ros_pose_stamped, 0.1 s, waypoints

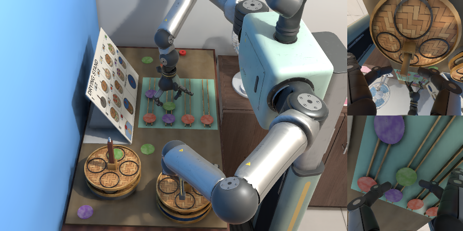R 325 -364 51, -1 1 -100, -91 -41 0, 56, tips 0 -38 135, 23 99 132, 0 36 137, -23 102 129. L 340 100 150, -27 -44 -86, 95 -27 -16, 50, tips 0 35 131, 23 -102 129, 0 -33 132, -23 -102 129. Camera 559 983 1332, -13 -69 -71, -99 16 2
right_pose: {position: {x: 0.3251, y: -0.3640, z: 0.0505}, orientation: {x: -0.840, y: 0.543, z: 0.005, w: 0.002}}
right_gripper: {position: 0.0565}
right_thumb: {thumb_x: 0.0000, thumb_y: -0.0381, thumb_z: 0.1349}
right_index: {index_x: 0.0230, index_y: 0.0990, index_z: 0.1324}
right_middle: {middle_x: 0.0000, middle_y: 0.0361, middle_z: 0.1369}
right_ring: {ring_x: -0.0230, ring_y: 0.1024, ring_z: 0.1294}
left_pose: {position: {x: 0.3399, y: 0.1001, z: 0.1498}, orientation: {x: 0.756, y: 0.598, z: -0.252, w: 0.093}}
left_gripper: {position: 0.0502}
left_thumb: {thumb_x: 0.0000, thumb_y: 0.0349, thumb_z: 0.1306}
left_index: {index_x: 0.0230, index_y: -0.1024, index_z: 0.1294}
left_middle: {middle_x: 0.0000, middle_y: -0.0329, middle_z: 0.1316}
left_ring: {ring_x: -0.0230, ring_y: -0.1025, ring_z: 0.1294}

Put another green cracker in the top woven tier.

right_pose: {position: {x: 0.3230, y: -0.3665, z: 0.0437}, orientation: {x: -0.838, y: 0.546, z: 0.005, w: 0.003}}
right_gripper: {position: 0.0562}
right_thumb: {thumb_x: 0.0000, thumb_y: -0.0382, thumb_z: 0.1349}
right_index: {index_x: 0.0230, index_y: 0.1022, index_z: 0.1293}
right_middle: {middle_x: 0.0000, middle_y: 0.0362, middle_z: 0.1368}
right_ring: {ring_x: -0.0230, ring_y: 0.1018, ring_z: 0.1300}
left_pose: {position: {x: 0.3401, y: 0.0999, z: 0.1495}, orientation: {x: 0.753, y: 0.600, z: -0.253, w: 0.095}}
left_gripper: {position: 0.0503}
left_thumb: {thumb_x: 0.0000, thumb_y: 0.0353, thumb_z: 0.1301}
left_index: {index_x: 0.0230, index_y: -0.1019, index_z: 0.1301}
left_middle: {middle_x: 0.0000, middle_y: -0.0322, middle_z: 0.1311}
left_ring: {ring_x: -0.0230, ring_y: -0.1015, ring_z: 0.1299}
